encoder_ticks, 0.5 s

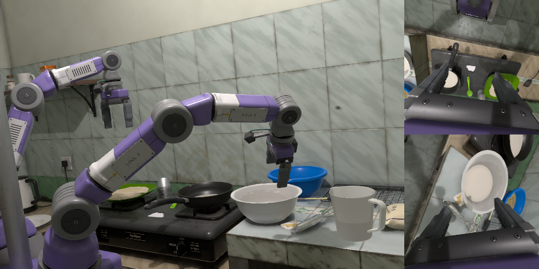R joints 39 33 -7 52 21 80 1, 489 -518 193, 40 34 -85, 65 54 53, 94. L joints -31 27 3 60 -18 104 31, 428 41 365, 0 0 -100, 0 100 0, 94. Torso joints 205. Camera -571 -963 459, 83 54 -12, 53 -84 -11
2489,2419,1974,2638,2292,2955,2062,94,1690,2358,2080,2726,1839,3232,2404,94,205

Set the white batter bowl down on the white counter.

done
